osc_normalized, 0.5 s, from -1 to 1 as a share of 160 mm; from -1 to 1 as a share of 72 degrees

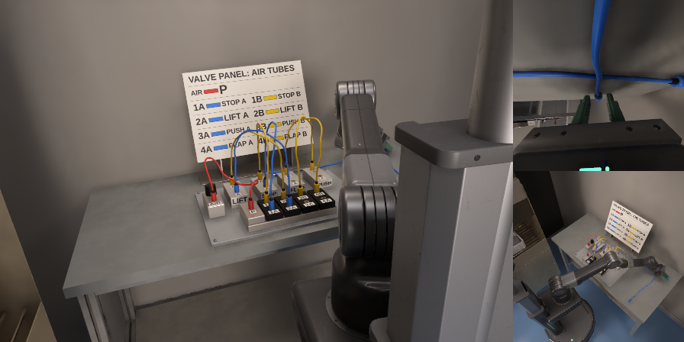R 846 -397 20, 35 -72 -60, 90 43 0, 29. Base. Camera -451 244 523, 92 -9 -38, -13 -99 -7

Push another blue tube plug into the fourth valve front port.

[0.001, -0.003, -0.026, 0.000, 0.000, -0.003, 0.99, 0.000, 0.000, 0.000]
